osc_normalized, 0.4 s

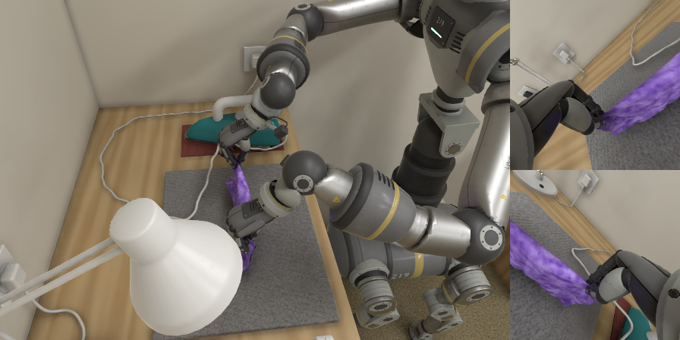R 608 117 1029, 1 0 -100, 100 6 1, 0, tips 13 30 103, 18 39 104, 3 37 105, -11 38 102, -24 40 92. L 605 331 1027, 1 0 -100, -100 -2 -1, 0, tips 13 -27 104, 18 -38 104, 4 -36 104, -11 -38 102, -23 -40 92. Camera 642 781 1633, -9 -72 -69, -99 12 1

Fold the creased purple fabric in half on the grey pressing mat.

[0.009, -0.002, -0.031, 0.000, 0.000, 0.000, 1.00, 0.000, 0.000, 0.000, 0.000, 0.000, 0.000, 0.000, 0.000, 0.000, 0.000, 0.000, 0.000, 0.000, 0.000, 0.000, 0.011, -0.003, -0.046, 0.000, 0.000, 0.000, 1.00, 0.000, 0.000, 0.000, 0.000, 0.000, 0.000, 0.000, 0.000, 0.000, 0.000, 0.000, 0.000, 0.000, 0.000, 0.000]
